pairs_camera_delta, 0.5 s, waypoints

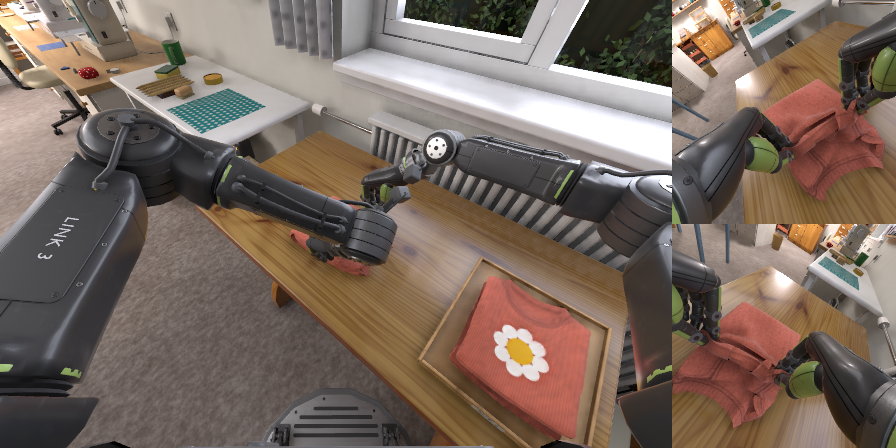R 86 -30 637, -13 78 61, -82 -43 37, 0, tips 15 39 124, 22 51 126, 5 49 126, -13 47 122, -28 49 110. L 7 53 566, 15 51 85, 73 52 -45, 0, tips 16 -39 125, 21 -54 127, 5 -50 126, -13 -47 122, -28 -49 109. Base. Head 0 49. Camera 515, 0 -66 -75

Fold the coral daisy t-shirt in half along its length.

R: position x=+0 y=+0 z=+0 rotation rx=-0.1 ry=+0.0 rz=-0.1 thumb thumb_x=+6 thumb_y=+39 thumb_z=-22 index index_x=-5 index_y=-27 index_z=-14 middle middle_x=+1 middle_y=-14 middle_z=-8 little little_x=+0 little_y=+0 little_z=+0 | L: position x=-1 y=-1 z=+1 thumb thumb_x=+1 thumb_y=-21 thumb_z=-9 index index_x=-1 index_y=+16 index_z=-6 middle middle_x=-1 middle_y=+6 middle_z=-3 ring ring_x=+0 ring_y=+0 ring_z=+0 little little_x=+0 little_y=-1 little_z=+0 | base forward=+0 left=+0 turn_left=+0.0
